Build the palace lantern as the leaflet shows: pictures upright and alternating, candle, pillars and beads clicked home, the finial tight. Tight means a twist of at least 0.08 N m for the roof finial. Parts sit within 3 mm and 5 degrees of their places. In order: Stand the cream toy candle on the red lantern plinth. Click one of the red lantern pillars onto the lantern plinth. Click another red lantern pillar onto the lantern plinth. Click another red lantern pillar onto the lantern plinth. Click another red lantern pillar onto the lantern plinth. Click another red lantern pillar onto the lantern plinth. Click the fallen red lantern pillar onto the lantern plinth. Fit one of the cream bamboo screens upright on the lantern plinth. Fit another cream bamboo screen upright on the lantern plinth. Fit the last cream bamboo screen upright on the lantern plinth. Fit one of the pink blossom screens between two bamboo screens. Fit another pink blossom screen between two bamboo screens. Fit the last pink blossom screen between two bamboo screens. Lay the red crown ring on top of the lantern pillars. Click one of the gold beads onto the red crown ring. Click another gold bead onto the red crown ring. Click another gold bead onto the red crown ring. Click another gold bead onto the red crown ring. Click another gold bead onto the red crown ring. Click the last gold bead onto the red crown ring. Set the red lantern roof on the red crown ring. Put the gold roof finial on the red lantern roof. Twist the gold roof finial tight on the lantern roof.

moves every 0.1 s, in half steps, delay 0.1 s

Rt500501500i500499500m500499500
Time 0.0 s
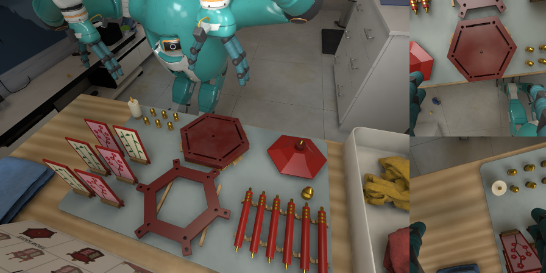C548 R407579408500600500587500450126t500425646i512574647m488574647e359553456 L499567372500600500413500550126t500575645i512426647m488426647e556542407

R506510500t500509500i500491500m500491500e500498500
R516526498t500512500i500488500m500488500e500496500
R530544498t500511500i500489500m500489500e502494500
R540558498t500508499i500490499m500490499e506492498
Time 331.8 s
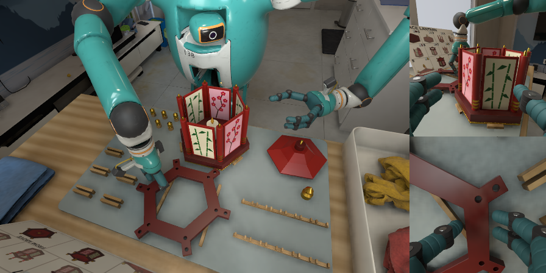C548 R455625330500600500435500576036t500473645i512526647m488526646e425540393 L545598368402500481481500598089t500554645i512447646m488447647e619525389

R500512500
R500510500
R500508500
R500506500
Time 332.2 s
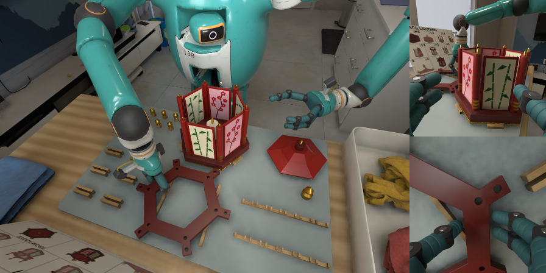C548 R455627329500600500435500576035t500473645i512526647m488526646e425542393 L545598368402500481481500598089t500554645i512447646m488447647e619525389

R500500500
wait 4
Rt500499501
Rt500501500i500499500
R498500500t500505499i500495499m500496500
R496500498t500510497i500492498m500493499
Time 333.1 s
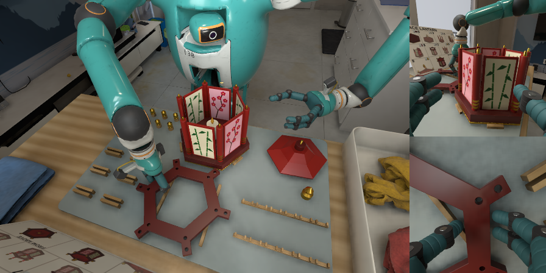C548 R455627329500600500435500576033t500474645i512524646m488525646e425542393 L545598368402500481481500598089t500554645i512447646m488447647e619525389

R496500498t500500501i500500501m500499500
R498500498t500497501i500502501
R500502500i500503501m500502501
R500506500i500501500
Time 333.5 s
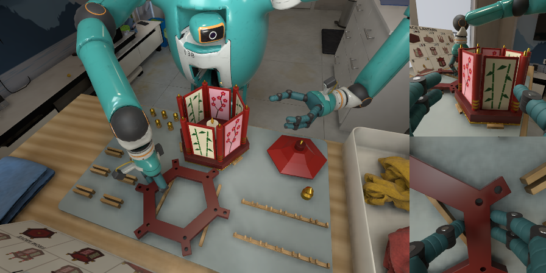C548 R454627329500600500435500576032t500475645i512524647m488524646e425542393 L545598368402500481481500598089t500554645i512447646m488447647e619525389

hold
R500504500
R500500500
Rt500497501
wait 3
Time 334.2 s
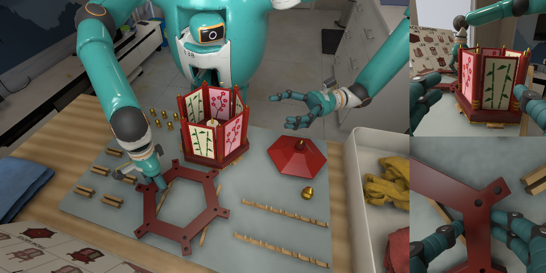C548 R454627329500600500435500576032t500475645i512525647m488525647e425543393 L545598368402500481481500598089t500554645i512447646m488447647e619525389

hold
R502500500
hold
R500500502t500497501
R500502502
hold
Rt500497500
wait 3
